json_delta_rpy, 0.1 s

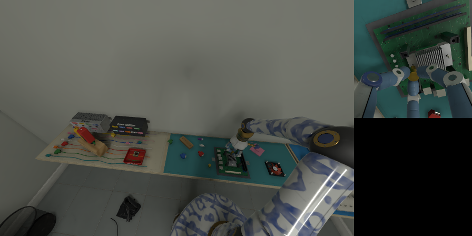R 511 24 68, 0 -1 -100, -88 48 -1, 12, tips 0 -14 146, 13 7 146, -12 7 146. Base. Head 25 45. Camera 13 185 754, 64 30 -71, 42 -91 0

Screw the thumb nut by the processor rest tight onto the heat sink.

{"arm": {"position": {"x": -0.3, "y": 0.1, "z": -0.4}, "rotation": {"roll": 0.0, "pitch": 0.0, "yaw": 1.6}, "grip": 0.00}}
